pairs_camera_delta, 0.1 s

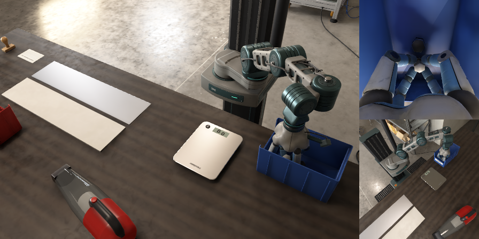R 351 127 1036, 11 69 71, -98 21 -5, 22, tips 0 -20 156, 20 0 156, 0 21 156, -20 0 156. Camera 883, -6 -70 -71

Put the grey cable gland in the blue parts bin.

position x=+0 y=+1 z=+1 rotation rx=+0.2 ry=+0.0 rz=+0.1 grip=+1 thumb thumb_x=+0 thumb_y=-2 thumb_z=+0 index index_x=+2 index_y=+0 index_z=+0 middle middle_x=+0 middle_y=+2 middle_z=+0 ring ring_x=-2 ring_y=+0 ring_z=+0
